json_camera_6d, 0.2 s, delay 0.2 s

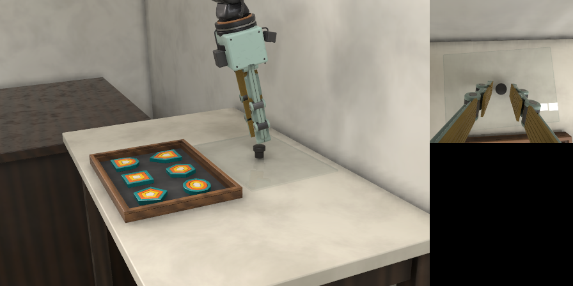R 102 -33 1259, 23 91 36, 23 31 -92, 42. Camera 459, -3 -94 -33
{"arm": {"position": [0.102, -0.033, 1.259], "rotation": [0.947, -0.290, 0.136, 0.228, 0.309, -0.924], "gripper": 0.042}}

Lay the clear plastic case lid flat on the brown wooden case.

{"arm": {"position": [0.102, -0.030, 1.260], "rotation": [0.945, -0.299, 0.131, 0.226, 0.311, -0.923], "gripper": 0.042}}
